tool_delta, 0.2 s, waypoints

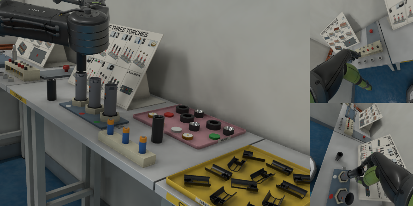R -233 218 1219, 0 100 0, -30 0 95, 17, tips 15 24 124, 15 67 125, 6 45 63, -10 43 56, -22 42 51. L -674 240 1440, 1 100 0, -47 0 -88, 96, tips 15 12 123, 21 -106 124, 4 -106 125, -13 -107 122, -28 -104 102. Base. Camera 422, 2 31 95, 100 -7 0

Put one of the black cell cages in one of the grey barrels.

R501500504500500500485t500511498i502489498m500500500r500499500l501499501 L500500500
